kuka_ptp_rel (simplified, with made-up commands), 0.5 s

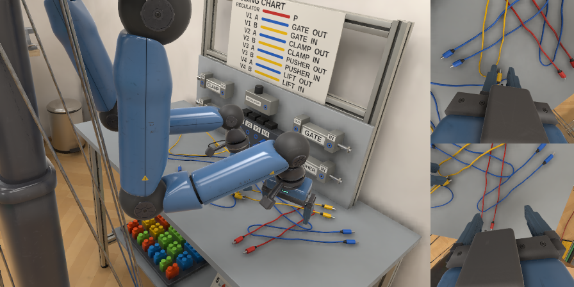R joints 27 -9 124 15 -100 -43, 401 -319 130, 32 12 -94, 35 -94 0, 94. L joints -38 13 85 5 -80 -16, 469 -119 66, 20 -28 -94, -81 -59 0, 25. Torso joints 763. Base. Camera -240 -741 702, 59 65 -48, 77 -64 8

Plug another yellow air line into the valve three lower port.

L: PTP_REL {A1 -0.36, A2 1.34, A3 -4.14, A4 -0.07, A5 2.81, A6 0.09}
